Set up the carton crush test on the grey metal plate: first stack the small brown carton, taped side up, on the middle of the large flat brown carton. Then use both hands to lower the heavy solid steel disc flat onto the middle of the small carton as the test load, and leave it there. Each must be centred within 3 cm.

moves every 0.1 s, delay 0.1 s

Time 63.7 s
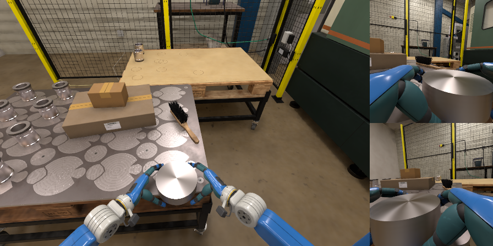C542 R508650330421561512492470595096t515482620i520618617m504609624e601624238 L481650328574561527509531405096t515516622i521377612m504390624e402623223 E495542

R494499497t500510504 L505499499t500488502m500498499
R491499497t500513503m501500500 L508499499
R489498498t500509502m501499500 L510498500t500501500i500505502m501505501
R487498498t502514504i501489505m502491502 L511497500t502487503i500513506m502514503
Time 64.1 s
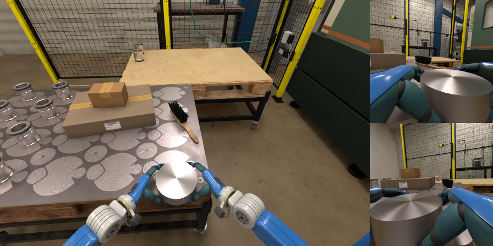C542 R506650330422561513492470595096t513489623i520622614m502611623e599625238 L483650328574562527509531405096t513505624i521376612m502388622e403624223 E495542

R486497498t505528504i501478508m502483502 L513497499t504468502i500522508m503521503
R485497497t505545503i501472510m502480503 L515497498t506459501i500522508m503521503
R485497496 Lt505460501i501523508m503519503
Rt508542503i502474509 L514498498
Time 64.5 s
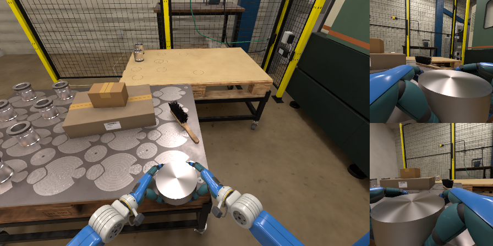C542 R505650330422561514493470595096t506494623i517620614m500611623e597626237 L484650329573562528510531405096t508503623i518380614m500389623e406625222 E495542

hold
hold
R486496497 L514496499
R485493497 L514493500
R484489497 L516488500
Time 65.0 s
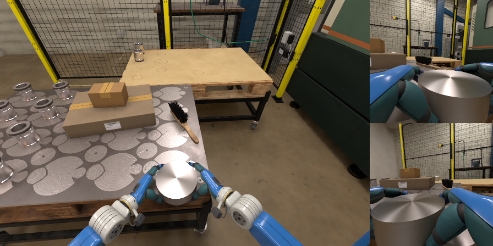C542 R505650330422561514494470595096t504496623i517621614m500611623e596627236 L484650329573562528511531405096t507501623i518379613m499388623e407626222 E495542

R483483497 L517483500
R482477498 L518476501
R482469499t513539503 L518468501
R482457500 L518457503
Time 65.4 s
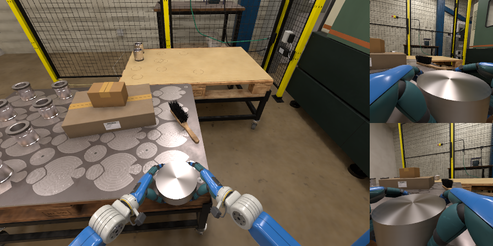C542 R504649329423562514494471596096t498496622i514620614m498611623e595627233 L485649328572563528512529405096t500504622i515380614m497389623e409626220 E495542

R483446501 L518445503t516463503i505522508e496498525
R484437501 L517436503
R484436501 L516435503
R483437504 L515436506
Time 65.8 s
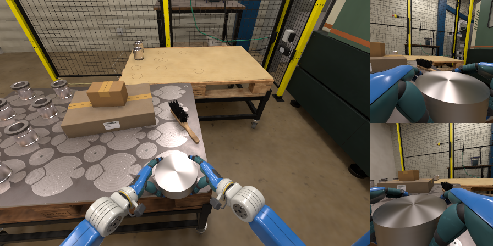C543 R504639330423562513495473596096t494496621i512619614m496610623e593628234 L485638329572563528513527405096t496504621i513380613m495389623e409626222 E495542

R483439507 L514438510
R484441510 L515440513
R485443512 L515443515
R484444515 L515444517
